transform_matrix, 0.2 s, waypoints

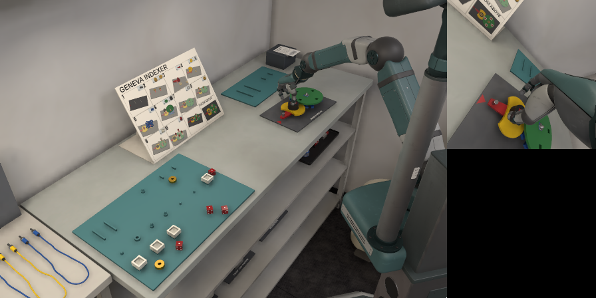R 711 163 91, 6 -13 -99, 91 42 0, 29, tips 15 17 124, 15 77 126, 7 43 73. Base. Camera -691 740 960, 78 -17 -60, -22 -98 -1
matrix: -0.412 0.909 0.057 0.711 0.899 0.416 -0.135 0.163 -0.146 -0.005 -0.989 0.091; gripper: 0.029; thumb: 0.015 0.017 0.124; index: 0.015 0.077 0.126; middle: 0.007 0.043 0.073
base: 0.000 0.000 0.000

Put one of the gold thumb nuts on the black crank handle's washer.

matrix: -0.482 0.874 0.060 0.681 0.866 0.486 -0.120 0.215 -0.134 -0.006 -0.991 0.088; gripper: 0.027; thumb: 0.015 0.016 0.124; index: 0.015 0.076 0.126; middle: 0.007 0.043 0.074
